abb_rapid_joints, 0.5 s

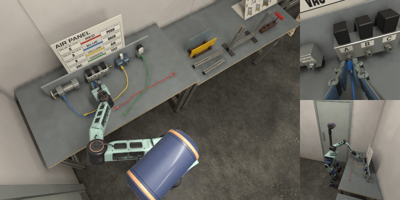R joints -71 79 -64 111 -23 -33 -89, 672 173 70, 82 2 -57, 2 -100 1, 14. Torso joints 387. Base. Camera -41 223 1376, 30 -23 -93, -52 -85 4
MoveAbsJ [-70.8,79.0,-63.8,110.7,-23.3,-32.8,-89.4], vmax, fine, tool0;
g_MoveTo 14.4;
Set_torso [386.8];
Set_base [0.0,0.0,0.0];

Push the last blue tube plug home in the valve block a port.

MoveAbsJ [-68.5,79.0,-63.4,107.6,-24.4,-31.8,-89.1], vmax, fine, tool0;
g_MoveTo 0.0;
